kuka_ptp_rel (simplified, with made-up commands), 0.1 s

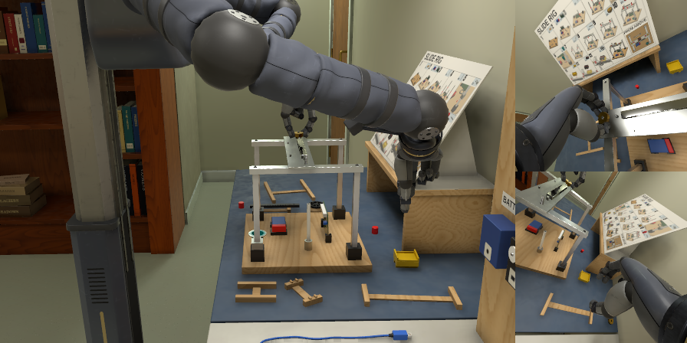R joints 51 56 -72 80 117 -48 -73, 529 -262 1034, 4 13 -99, 31 94 14, 44, tips 15 18 124, 24 76 125, 6 76 125, -10 40 66, -21 39 60. L joints 75 30 -116 133 28 -100 129, 368 106 1074, 0 0 -100, -95 -30 0, 18, tips 15 -31 124, 24 -63 125, 6 -64 125, -10 -42 56, -22 -42 50. Torso joints 939. Base. Camera 251 -1112 1362, 1 95 -30, 100 -2 -2

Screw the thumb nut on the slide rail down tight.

R: GRIP(43.9)
L: PTP_REL {A1 0.47, A2 0.56, A3 -0.66, A4 0.38, A5 -0.92, A6 1.40, A7 -1.48}
L: GRIP(2.5)
